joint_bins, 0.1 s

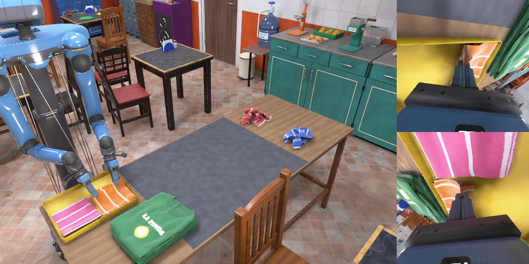R joints -22 4 97 -1 -69 -71, 547 -36 860, 50 17 -85, -86 0 -51, 6. L joints -14 1 100 2 -70 -79, 546 88 862, 50 -17 -85, 86 0 51, 3. Torso joints 721. Base. Camera 1772 -310 1981, -65 52 -56, 64 76 -3

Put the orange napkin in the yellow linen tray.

126 122 131 128 133 130 0 126 122 131 126 134 130 0 128 128 128 128
